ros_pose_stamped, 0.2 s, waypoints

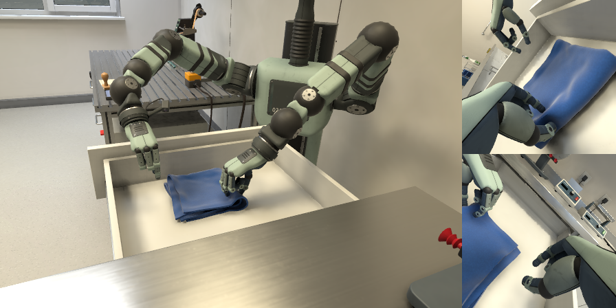R 641 -182 852, 2 22 -98, 70 69 17, 10, tips 13 23 104, 13 56 105, 5 36 62, -8 34 56. L 564 -20 799, 5 -7 -100, -70 71 -9, 11, tips 13 -22 103, 14 -55 104, 5 -36 61, -8 -34 55. Camera 1155 200 1221, -83 -32 -45, -38 92 4
right_pose: {position: {x: 0.6406, y: -0.1818, z: 0.8520}, orientation: {x: -0.378, y: -0.919, z: -0.106, w: 0.031}}
right_gripper: {position: 0.0102}
right_thumb: {thumb_x: 0.0128, thumb_y: 0.0231, thumb_z: 0.1040}
right_index: {index_x: 0.0131, index_y: 0.0557, index_z: 0.1054}
right_middle: {middle_x: 0.0053, middle_y: 0.0362, middle_z: 0.0623}
right_ring: {ring_x: -0.0083, ring_y: 0.0342, ring_z: 0.0556}
left_pose: {position: {x: 0.5643, y: -0.0196, z: 0.7989}, orientation: {x: -0.379, y: 0.924, z: -0.045, w: 0.011}}
left_gripper: {position: 0.0107}
left_thumb: {thumb_x: 0.0131, thumb_y: -0.0220, thumb_z: 0.1034}
left_index: {index_x: 0.0135, index_y: -0.0546, index_z: 0.1039}
left_middle: {middle_x: 0.0055, middle_y: -0.0362, middle_z: 0.0615}
left_ring: {ring_x: -0.0081, ring_y: -0.0338, ring_z: 0.0548}

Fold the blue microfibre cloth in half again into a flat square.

right_pose: {position: {x: 0.6405, y: -0.1819, z: 0.8521}, orientation: {x: -0.378, y: -0.919, z: -0.106, w: 0.031}}
right_gripper: {position: 0.0103}
right_thumb: {thumb_x: 0.0128, thumb_y: 0.0230, thumb_z: 0.1040}
right_index: {index_x: 0.0125, index_y: 0.0551, index_z: 0.1047}
right_middle: {middle_x: 0.0053, middle_y: 0.0361, middle_z: 0.0623}
right_ring: {ring_x: -0.0082, ring_y: 0.0342, ring_z: 0.0557}
left_pose: {position: {x: 0.5658, y: -0.0208, z: 0.7991}, orientation: {x: -0.379, y: 0.924, z: -0.044, w: 0.011}}
left_gripper: {position: 0.0000}
left_thumb: {thumb_x: 0.0167, thumb_y: -0.0551, thumb_z: 0.0890}
left_index: {index_x: 0.0185, index_y: -0.0243, index_z: 0.0886}
left_middle: {middle_x: 0.0055, middle_y: -0.0362, middle_z: 0.0586}
left_ring: {ring_x: -0.0082, ring_y: -0.0338, ring_z: 0.0523}
